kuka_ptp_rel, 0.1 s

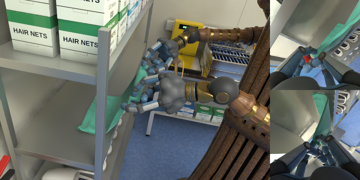R joints 12 -61 36 139 88 -37 -156, 288 -445 1159, 91 -2 -41, 2 100 0, 0, tips 0 34 122, 12 -1 179, 0 54 179, -5 0 173. L joints -81 -9 29 120 8 -46 87, 467 -267 1163, 50 -77 -39, -84 -54 1, 18, tips 0 -34 122, 2 0 172, 0 -72 179, -14 0 181. Torso joints 622. Camera 857 203 1571, -54 -65 -54, -81 57 12

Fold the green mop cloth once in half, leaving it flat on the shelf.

R: PTP_REL {A1 0.05, A2 0.05, A3 -0.04, A4 -0.10, A5 0.05, A6 -0.03, A7 -0.13}
R: GRIP(1.0)
L: PTP_REL {A1 0.02, A2 -0.01, A3 -0.02, A4 -0.08, A5 0.01, A6 0.09, A7 -0.02}
L: GRIP(18.2)
SET_torso({t1 9.1})
